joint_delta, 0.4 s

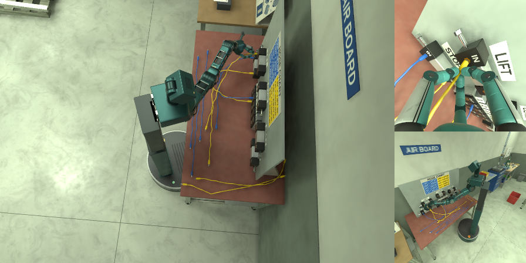R joints -45 56 46 -14 -56 111, 669 391 235, 79 -30 -54, -6 -91 42, 6, tips 0 -12 153, 10 6 152, -10 6 152. Torso joints 719. Base. Camera -69 -609 2122, 11 28 -95, 96 -28 3

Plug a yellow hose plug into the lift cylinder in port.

R510514467507519495494t500502499i498499499m502499499
